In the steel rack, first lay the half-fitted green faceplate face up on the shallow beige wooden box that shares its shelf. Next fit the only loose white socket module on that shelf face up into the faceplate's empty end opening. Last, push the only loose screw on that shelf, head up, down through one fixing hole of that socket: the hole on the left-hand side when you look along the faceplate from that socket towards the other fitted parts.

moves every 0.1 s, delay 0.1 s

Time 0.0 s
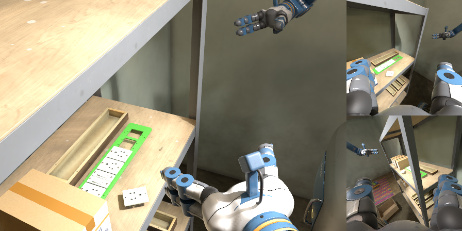C537 R567602492428507431437532570115t500428616i515570617m485570617e637540488 L519587331472518594594487530115t500572616i515429617m485429617e584523303

hold
R500502500 L500502500
R500509500e500509500 L500509500e500509500
R500518500e500518500 L500517500e500518500
R500523500e500523501 L501523500e499522500
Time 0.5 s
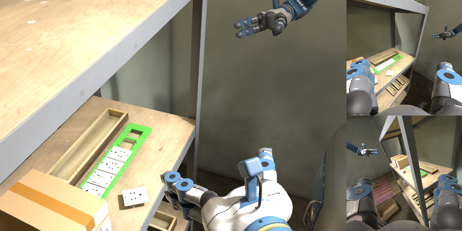C537 R567606492428507431437533570115t500428616i515570617m485570617e637545488 L519592331472518594594487530115t500572616i515429617m485429617e584528303

R500524500e499523502 L501525500e498522499
R501522500e499521501 L500522500e499521499
R501519500e500519500 L500519500e500520500
R500514499e501516498 L500514500e503518502
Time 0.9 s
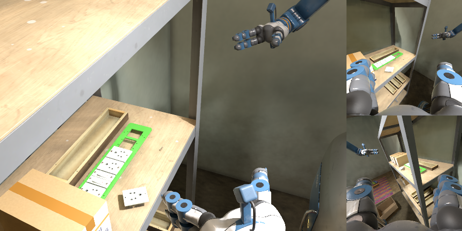C537 R567616492428507431437533570115t500428616i515570617m485570617e637554489 L519602331472518594594487530115t500572616i515429617m485429617e583537303

R500506500e502510497 L500507500e504511502
hold
R501500500 L501499499
hold
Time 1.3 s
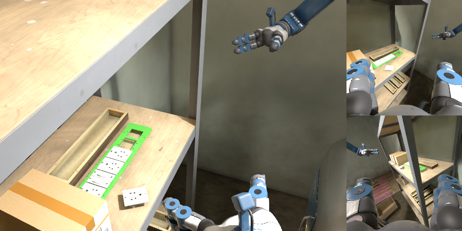C537 R567618492428507431437532570115t500428616i515570617m485570617e637557488 L519603331472518594594487530115t500572616i515429617m485429617e584540303

hold
L492507510495502500500t500499500i500502500m500502500
L483513522488505501500t500492500i500508500m500508500
L475519532483508501500t500488500i500512500m500512500
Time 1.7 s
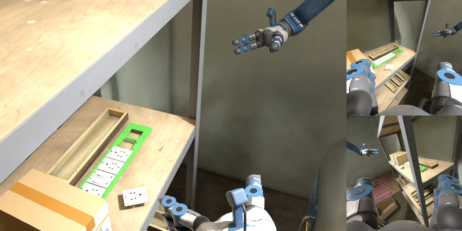C537 R567618492428507431437532570115t500428616i515570617m485570617e637557488 L515606336476526593596490528115t500570616i515433618m485433618e582540304

L470524538479509501500t500489500i500511500m500511500
L467526541476509502500t500490499i500510499m500510499
L467526542476509502500t500499500i500501500m500501500
L467527543476510502500t500496500i500503500m500503500
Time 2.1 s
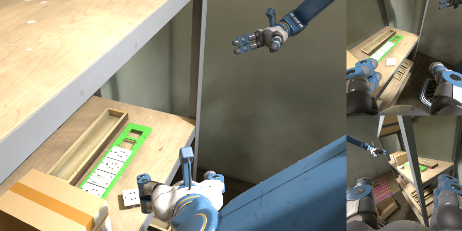C537 R567618492428507431437532570115t500428616i515570617m485570617e637557488 L501618354488556582599499515091t500558616i515444617m485444617e571544310

L466527543476510502500t500497500i500503500m500503500
L466527543476509504500t500497500i500502500m500502500
L466526543476509506500t500494500i500505500m500505500
L467526543477509507500t500500499i500501500m500501500
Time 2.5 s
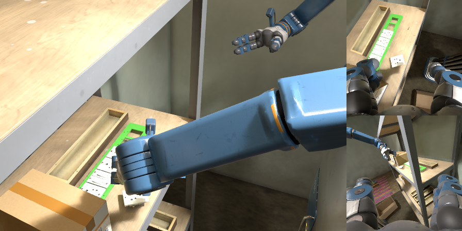C537 R567618492428507431437532570115t500428616i515570617m485570617e637557488 L485629373496581558600507498086t500555616i515446618m485446618e555551325

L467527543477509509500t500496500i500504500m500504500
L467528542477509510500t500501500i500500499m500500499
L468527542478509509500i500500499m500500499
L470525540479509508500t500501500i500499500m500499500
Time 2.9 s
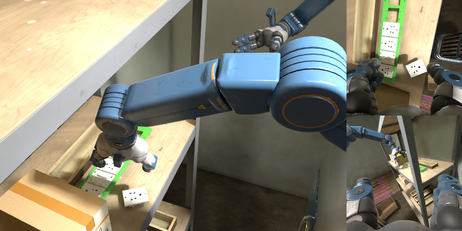C537 R567618492428507431437532570115t500428616i515570617m485570617e637557488 L471641392491595530596516479083t500554616i515448617m485448617e544564351

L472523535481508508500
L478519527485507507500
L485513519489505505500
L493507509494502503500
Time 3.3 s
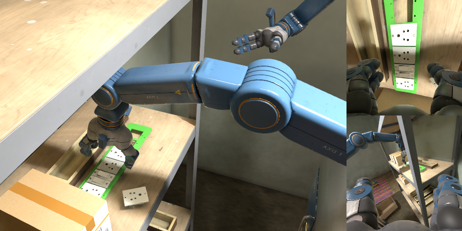C537 R567618493428507431437533570115t500428616i515570617m485570617e637557488 L461650405484598508592518465084t500554616i515447617m485447617e540584370

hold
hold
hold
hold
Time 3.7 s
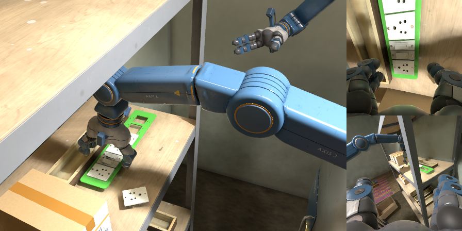C537 R567618492428507431437532570115t500428616i515570617m485570617e637557488 L460650406482598507591519464084t500554616i515447617m485447617e540586371

L502500510501500501500
L504499521501500502500
L506499527501500503500
L506499529501499504500
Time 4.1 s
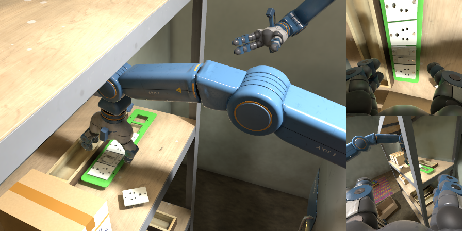C537 R567618492428507431437533570115t500428616i515570617m485570617e637557488 L462650414480598508591522465084t500554616i515447617m485447617e541586375

L505500525501499503500
L504500519501500502500
L502499510
hold
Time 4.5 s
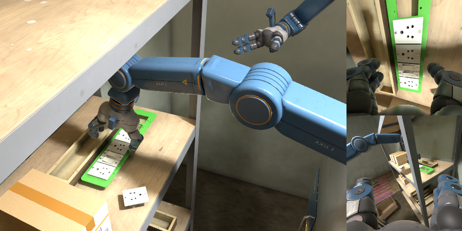C537 R567618492428507431437533570115t500428616i515570617m485570617e637557488 L463650422477597509590525465084t500554616i515447617m485447617e543588379

hold
hold
hold
L506509501499500498500
L511519502498499495500
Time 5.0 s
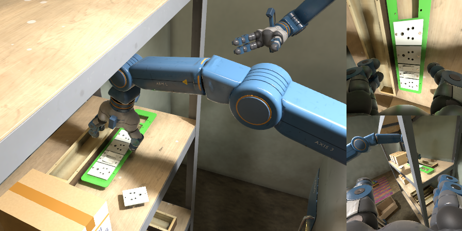C537 R567618492428507431437532570115t500428616i515570617m485570617e637557488 L464652422478597508591524465084t500554616i515447617m485447617e543589380

L509520501498499495500
L505517499499500496500
L503512499499500497500
L502507499
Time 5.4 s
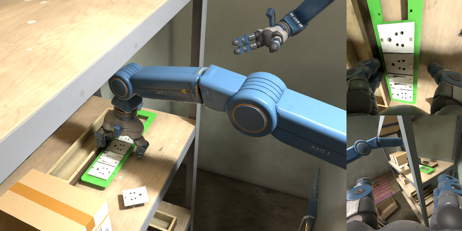C537 R567618492428507431437533570115t500428616i515570617m485570617e637557488 L467660423484599506592517466084t500554616i515447617m485447617e542596381

L501503499
hold
L503500499500500499500
L505499498
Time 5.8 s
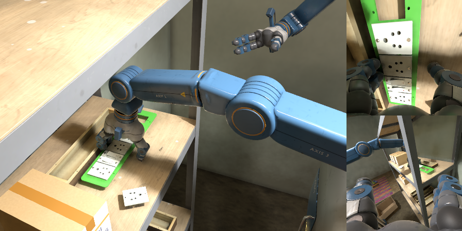C537 R567618492428507431437532570115t500428616i515570617m485570617e637557488 L467660422485599506593516466084t500554616i515447617m485447617e542595381

L508498497499500497500
L512497496498500495500
L514497495498501494500
L515497494498501494500
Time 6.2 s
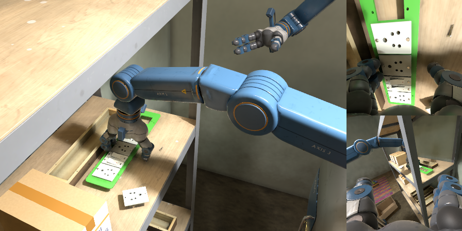C537 R567618492428507431437533570115t500428616i515570617m485570617e637557488 L472660421491600504593509465084t500554616i515447617m485447617e542591380

L515497494498500494500
L514497495498499495500
L510498496
L506499498
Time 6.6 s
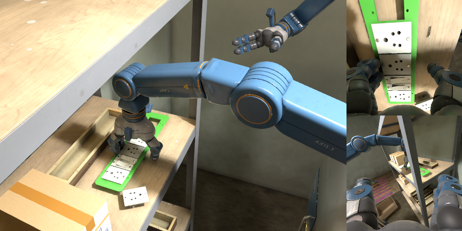C537 R567618492428507431437533570115t500428616i515570617m485570617e637557488 L477659419498600501594503465084t500554616i515447617m485447617e543586379

hold
L501500499
hold
hold
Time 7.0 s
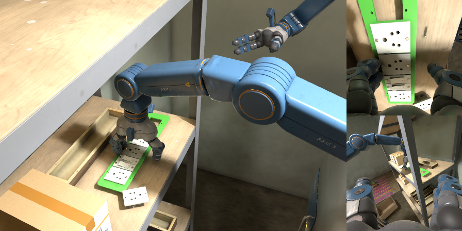C537 R567618492428507431437533570115t500428616i515570617m485570617e637557488 L478659418498600501594503465084t500554616i515447617m485447617e544585379

L496500502499502500500
L492501503499503500500
L492503503
L494505502
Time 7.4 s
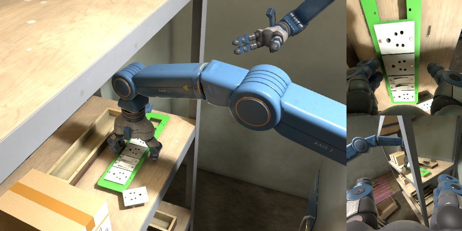C537 R567618492428507431437533570115t500428616i515570617m485570617e637557488 L475659419498600500593502463084t500554616i515447617m485447617e542592380

L497507501
L499507501
L500504500
hold
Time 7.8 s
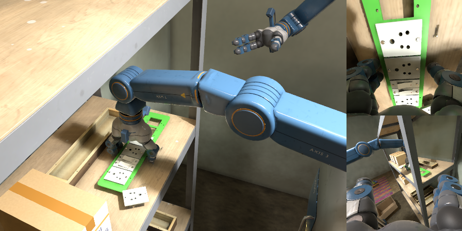C537 R567618492428507431437533570115t500428616i515570617m485570617e637557488 L475662420498600500593502463084t500554616i515447617m485447617e542596381

L501500499
hold
hold
hold
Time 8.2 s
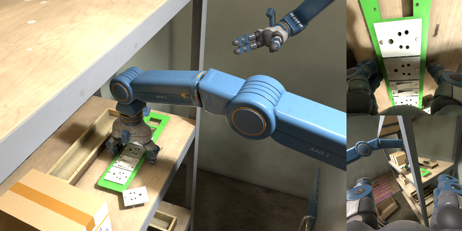C537 R567618492428507431437533570115t500428616i515570617m485570617e637557488 L475662420498600500593502463084t500554616i515447617m485447617e542596381

Lt500495500i500506500m500506500
Lt500489500i500511500m500511500
Lt500499500i500501500m500501500
Lt500496500i500503500m500503500
Lt500493500i500506500m500505500
Lt500490499i500508500m500507500
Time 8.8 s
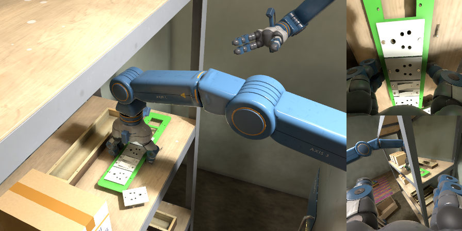C537 R567618492428507431437533570115t500428616i515570617m485570617e637557488 L475662420498600500593502463074t500549616i515452617m485452617e542596381

Lm500507500
Lt500490499i500509499m500509499
hold
hold
Lt500490499
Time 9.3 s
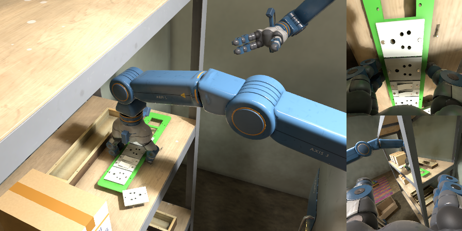C537 R567618492428507431437533570115t500428616i515570617m485570617e637557488 L475662420498600500593502463073t500548616i515452617m485453617e542596381

hold
L501498500
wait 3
L500491501
L500482502
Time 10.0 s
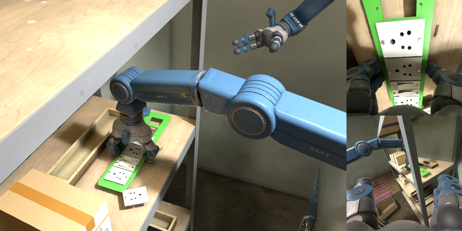C537 R567618492428507431437533570115t500428616i515570617m485570617e637557488 L475662420498600500593502463073t500548616i515452617m485453617e542595381

L501477502
L501477501
L500485500
L500494500
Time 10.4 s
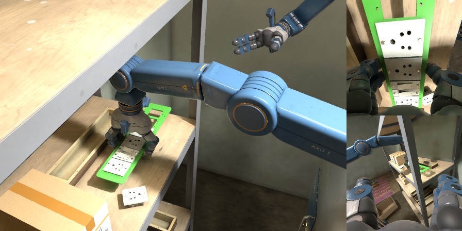C537 R567618492428507431437532570115t500428616i515570617m485570617e637557488 L475653420497600501593503463073t500548616i515453617m485453617e543593381

hold
hold
L486497500503500509500
L470495501506500517500
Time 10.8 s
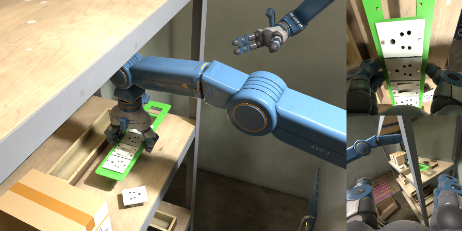C537 R567618492428507431437533570115t500428616i515570617m485570617e637557488 L474653421496600501593504463073t500548616i515453617m485453617e543591380

L462493502507500521500
L458495502508500523500
L461498502507500520500
L466502502506500516500
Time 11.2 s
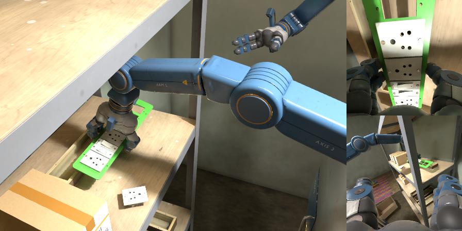C537 R567618492428507431437533570115t500428616i515570617m485570617e637557488 L457651421465593511586537465073t500548616i515453617m485453617e542588378

L471504502505500513500
L476506501504500511500
L487508500
L498508500
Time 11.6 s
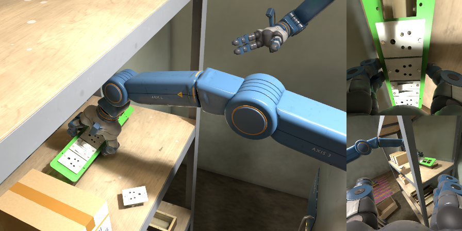C537 R567618492428507431437533570115t500428616i515570617m485570617e637557488 L445653422450585517578553468073t500548616i515453617m485453617e541595378

L507505498499500497500
L514501495497500493500
L519500492496500489500
L523501491495500486500
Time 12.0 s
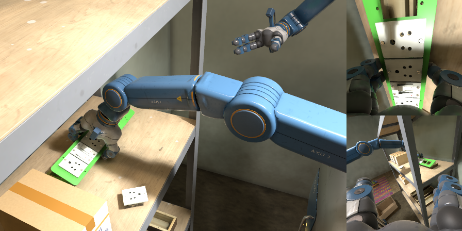C537 R567618492428507431437533570115t500428616i515570617m485570617e637557488 L449655421456588515582547466071t500547616i515453617m485453617e541593377

L525500490494500486500
L525500490495500487500
L525500490495500487500
L525500490495500488500
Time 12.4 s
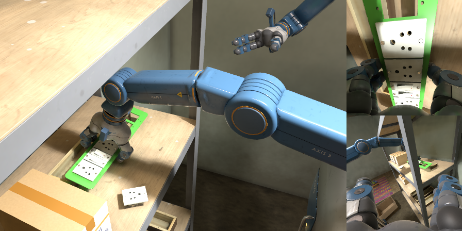C537 R567618492428507431437533570115t500428616i515570617m485570617e637557488 L459656416475597507589526464071t500547616i515453617m485453617e541591377

L524500491497500491500
L523499491498500495500
L522498492499500497500
L519496492499500497500
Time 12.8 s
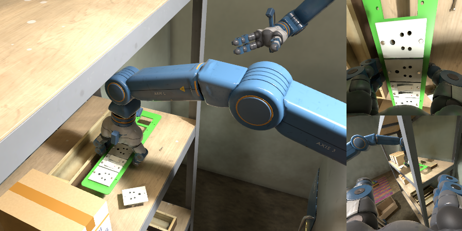C537 R567618492428507431437533570115t500428616i515570617m485570617e637557488 L470656412486599503592514462071t500547616i515453617m485453617e543580375

L513491495497500494500
L507488497496500491500
L503492499
L501497499499500498500
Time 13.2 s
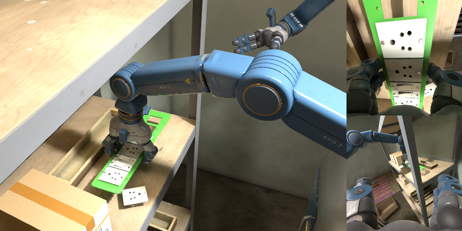C537 R567618492428507431437533570115t500428616i515570617m485570617e637557488 L474653411495600499592504462071t500547616i515453617m485453617e543581375

R501499499
hold
L499499501
L493498503502500504500
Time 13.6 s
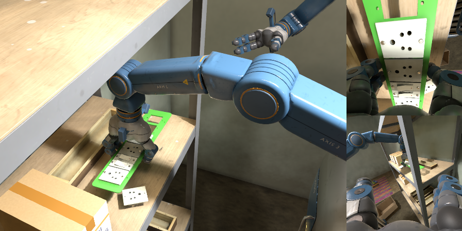C537 R567618492428507431437532570115t500428616i515570617m485570617e637557488 L474653410496600499592503462071t500547616i515453617m485453617e543582375

L486497505503500508500
L480496508504500511500
L476497510506500514500
L473497511506500515500
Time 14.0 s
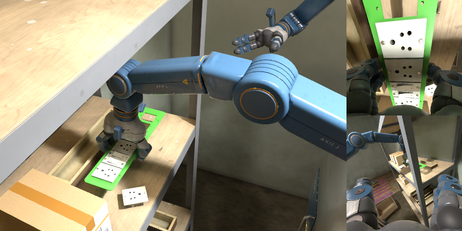C537 R567618492428507431437532570115t500428616i515570617m485570617e637557488 L467652413483598504591517463071t500547616i515453617m485453617e543581375

L472497511506500515500
L473499510506500514500
L475501509505500512500
L477502509504500511500
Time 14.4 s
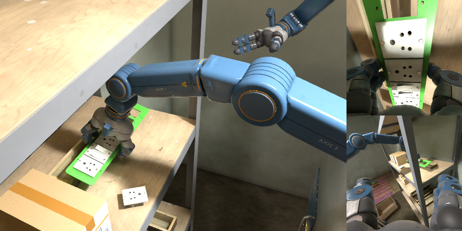C537 R567618492428507431437533570115t500428616i515570617m485570617e637557488 L457652418465593512586537465071t500547616i515453617m485453617e542584376

L478502508503500510500
L482502506503500508500
L488502505503500506500
L494500503
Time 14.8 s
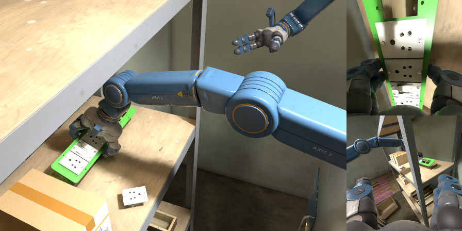C537 R567618492428507431437533570115t500428616i515570617m485570617e637557488 L446653421451586517579552467071t500547616i515453617m485453617e541593377

hold
hold
L501502499500500501500
L500504499
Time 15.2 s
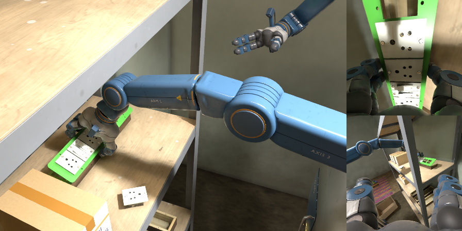C537 R567618492428507431437533570115t500428616i515570617m485570617e637557488 L445654422450585518578553468071t500547616i515453617m485453617e541594377

L500506499
L500505500
L501504500
hold
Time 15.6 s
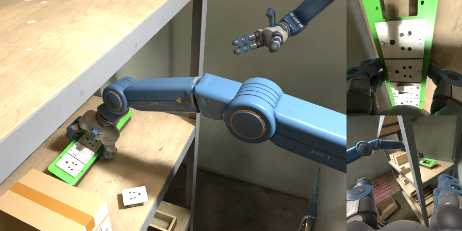C537 R567618492428507431437533570115t500428616i515570617m485570617e637557488 L445656422449584518578554468070t500546615i515453617m485453617e540595377

L503502499
L505502498499500499500
L507502497498500497500
L509503497498499495500
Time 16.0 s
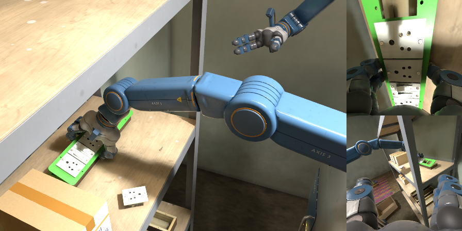C537 R567618492428507431437533570115t500428616i515570617m485570617e637557488 L446656421450585517578553467070t500545615i515452617m485453617e541593377

L511503496497499493500
L514503495497500492500
L518503493496500490500
L522503491495500489500
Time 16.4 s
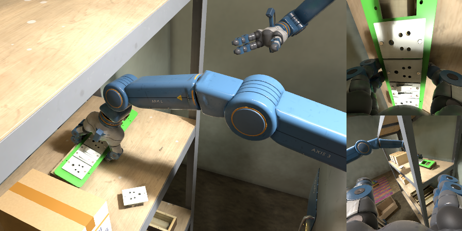C537 R567618492428507431437533570115t500428616i515570617m485570617e637557488 L451657420459590513584543466070t500545615i515452617m485453617e541592377

L523503491496501489500
L523504491496501491500
L523503490497500495500
L523502490t500494500i500510500m500510500
